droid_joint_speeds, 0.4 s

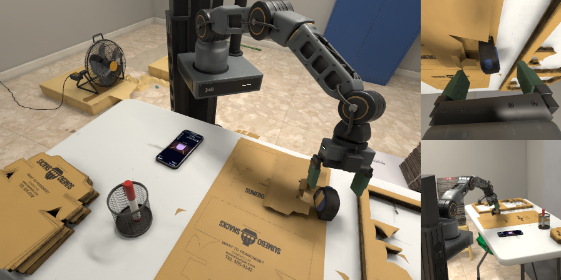R joints -8 66 45 -16 54 46, 740 58 88, 31 -17 -93, 50 86 1, 94. Torso joints 430. Camera 946 -367 514, -68 31 -66, 35 93 7

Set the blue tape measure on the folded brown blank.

[0.02, 0.11, -0.17, 0.02, 0.05, -0.05, 0.43, 0.000]
